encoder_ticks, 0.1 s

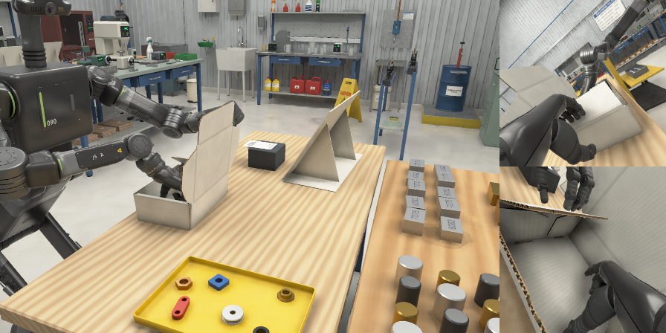R joints 72 30 -79 95 49 -61 40, 538 -41 12, 1 1 -100, 87 49 1, 73, tips 15 -14 122, 15 105 124, 6 43 75, -10 40 66, -21 39 60. L joints 52 32 -29 73 105 -80 -61, 538 139 94, 2 -49 -87, -13 86 -49, 56, tips 15 -11 124, 21 -83 126, 4 -82 125, -13 -83 122, -28 -85 109. Torso joints 282. Base. Camera 1115 -910 538, -36 86 -36, 92 38 1
2870,2386,1148,3129,2611,1350,2499,73,15,-14,122,15,105,124,6,43,75,-10,40,66,-21,39,60,2642,2407,1720,2880,3239,1143,1351,56,15,-11,124,21,-83,126,4,-82,125,-13,-83,122,-28,-85,109,282,0,0,2048

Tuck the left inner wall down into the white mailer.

2855,2382,1139,3120,2594,1357,2511,58,23,10,127,15,91,127,6,43,75,-10,40,66,-22,39,60,2686,2375,1677,2856,3204,1124,1331,53,15,-14,124,21,-83,126,4,-80,125,-13,-80,122,-28,-82,109,282,0,0,2048
